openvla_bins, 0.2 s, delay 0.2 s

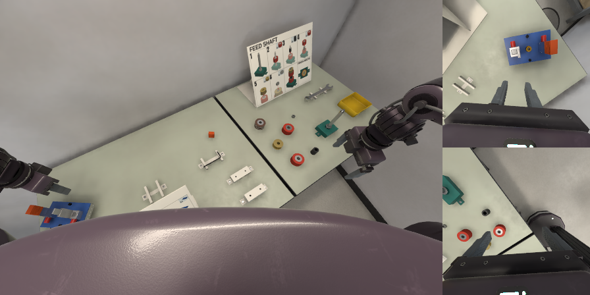R 418 42 585, 0 49 87, 1 87 -49, 110. L -529 135 559, 0 47 88, -95 -27 14, 36. Base. Camera 725, 0 -48 -88

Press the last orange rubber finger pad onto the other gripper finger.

128 128 128 128 128 128 255 163 110 142 128 139 149 84 128 128 128
